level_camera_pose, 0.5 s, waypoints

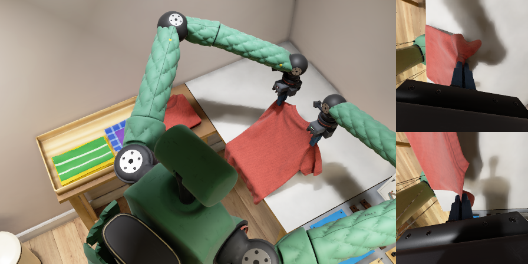R 411 1408 927, -19 98 -10, 87 21 45, 3. L 302 1408 1135, -19 98 -10, 87 22 45, 3. Base. Camera 1620, -3 82 57, 100 4 0
R603852482481598490587521545003 L576852534481598490587522545003 B500500500

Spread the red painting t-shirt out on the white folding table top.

R612861487476596488585527545004 L585861539476596487585528544001
